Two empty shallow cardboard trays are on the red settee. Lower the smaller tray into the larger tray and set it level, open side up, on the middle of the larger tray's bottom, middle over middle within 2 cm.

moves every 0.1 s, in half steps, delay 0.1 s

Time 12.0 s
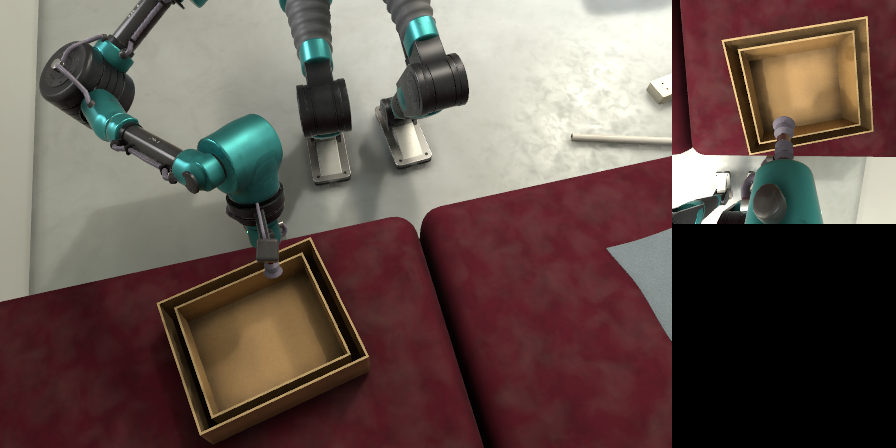C561 R476685331506589454412483456040e414658387

R509494508494500500500
R503498503
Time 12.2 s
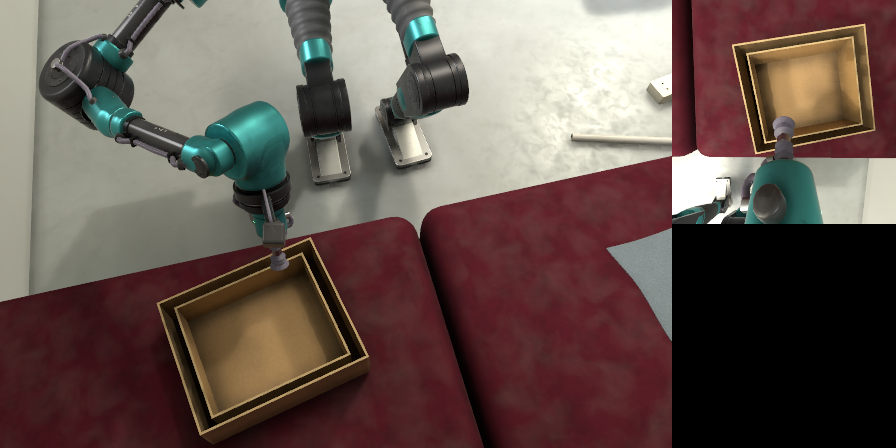C561 R477685332506588453412483457040e413658387

hold
hold
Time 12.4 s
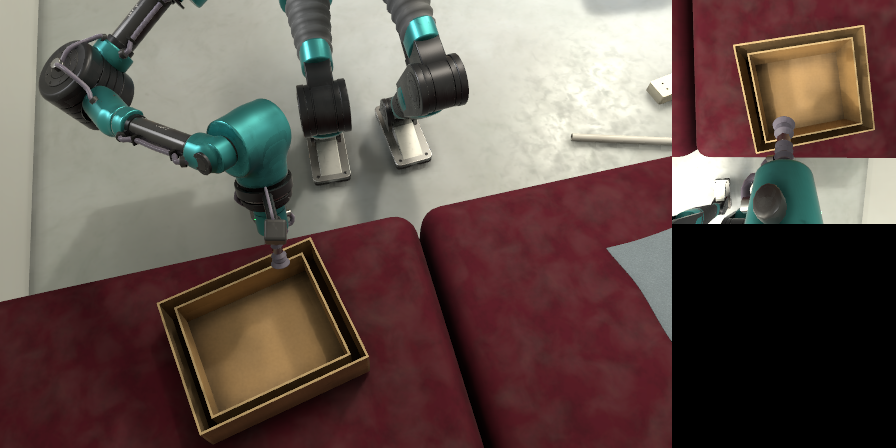C561 R477685332506588453412483456040e414658387

hold
hold
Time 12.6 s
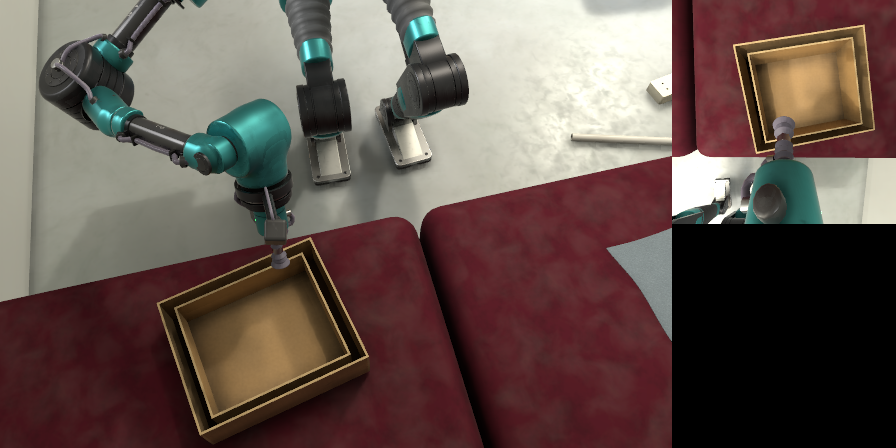C561 R477685332506588453412483456040e414658387

hold
hold
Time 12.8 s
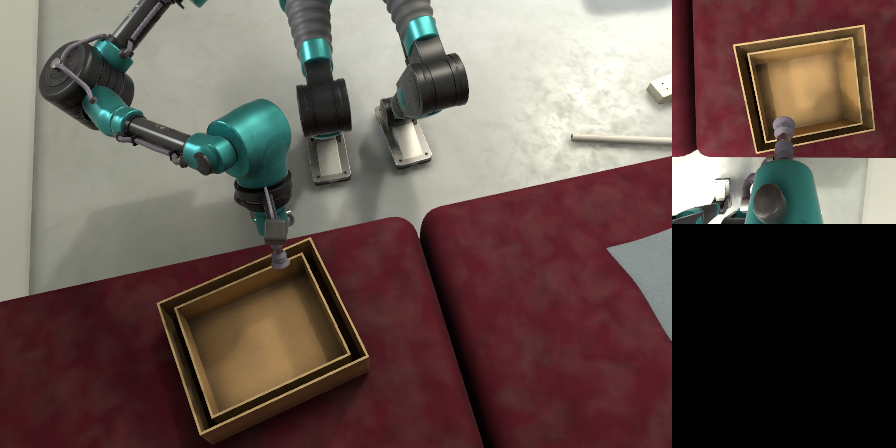C561 R477685332506588453412483456040e414658387

hold
hold
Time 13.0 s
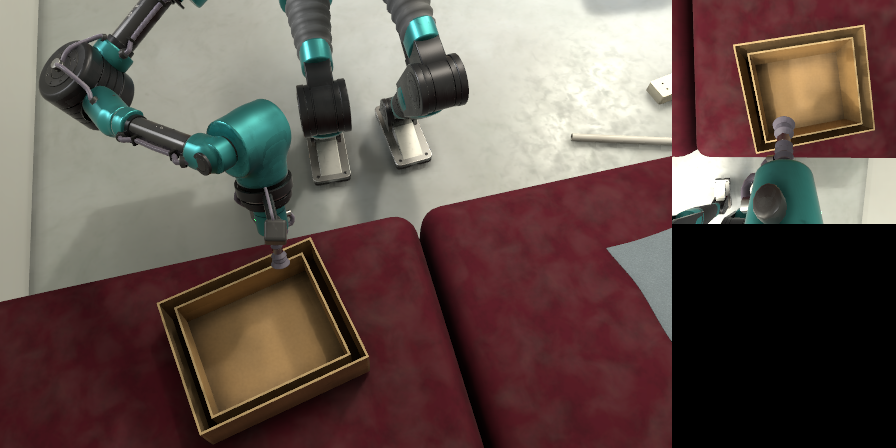C561 R477685332506588453412483456040e414658387

done
